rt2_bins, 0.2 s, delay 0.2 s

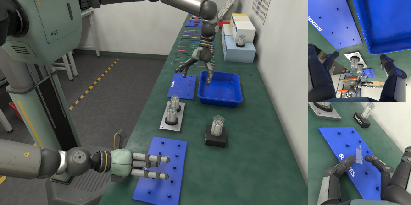R 541 -268 34, 76 50 -42, 65 -52 56, 25, tips 0 -22 145, 23 103 129, 0 20 146, -23 101 131. L 643 201 106, -15 -34 -93, 92 -39 0, 105, tips 0 62 145, 23 -102 129, 0 -61 147, -23 -102 129. Base. Camera 664 -664 568, -21 79 -58, 97 24 -3

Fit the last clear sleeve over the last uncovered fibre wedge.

0 128 128 128 128 128 128 233 128 131 128 128 128 128 128 126 128 128 128 128 128 128 128 128 128 128 41 128 128 128 128 128 128 128 128 128 128 128 128 128 128 128
